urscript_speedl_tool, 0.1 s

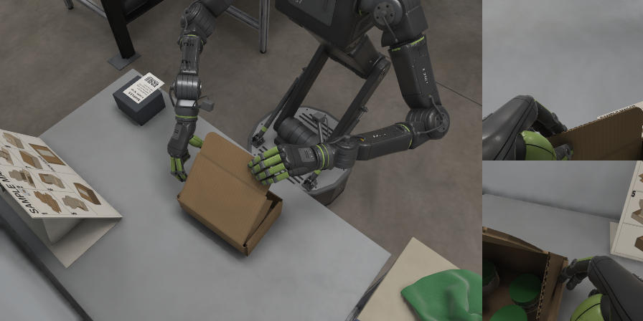R -141 931 553, 40 86 -32, -68 4 -73, 72, tips 20 2 124, 26 90 125, 7 90 125, -10 41 64, -22 40 59. L 16 794 474, -90 41 -15, 36 88 31, 0, tips 17 -43 122, 20 -56 126, 3 -52 124, -13 -48 120, -28 -51 109. Base. Camera 1801, -2 85 53, 100 2 0

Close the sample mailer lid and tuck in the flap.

speedl(in_tool([0.000, 0.000, 0.000, 0.00, 0.00, 0.00]), a=5) # right
rq_move(69) # right
set_thumb([0.000, 0.000, 0.000]) # right
set_index([0.000, 0.000, 0.000]) # right
set_middle([0.000, 0.000, 0.000]) # right
set_ring([0.000, 0.000, 0.000]) # right
set_little([0.000, 0.000, 0.000]) # right
speedl(in_tool([-0.067, -0.077, 0.068, 0.20, -0.04, 0.14]), a=5) # left
rq_move(255) # left
set_thumb([-0.012, 0.013, 0.023]) # left
set_index([-0.002, 0.016, -0.007]) # left
set_middle([0.000, 0.000, 0.000]) # left
set_ring([0.000, 0.000, 0.000]) # left
set_little([0.000, 0.000, 0.000]) # left
set_base([0.000, 0.000, 0.00])
